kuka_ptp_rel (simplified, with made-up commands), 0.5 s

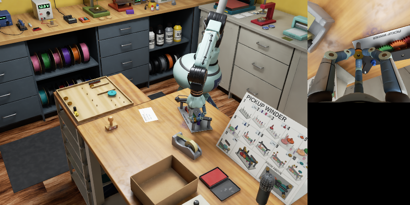R joints 78 49 70 12 59 -170, 112 -613 882, 1 0 -100, 6 100 0, 20, tips 0 -19 145, 15 9 145, -16 9 145. Torso joints 233. Base. Camera 527 -1807 1824, -40 73 -56, 88 48 1

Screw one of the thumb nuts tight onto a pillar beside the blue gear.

PTP_REL {A1 0.05, A2 -0.20, A3 0.16, A4 0.00, A5 -0.03, A6 7.46}
GRIP(3.7)
SET_thumb({thumb_x 0.0, thumb_y 10.1, thumb_z -6.2})
SET_index({index_x -10.7, index_y -6.2, index_z -9.1})
SET_middle({middle_x 10.4, middle_y -6.1, middle_z -8.9})
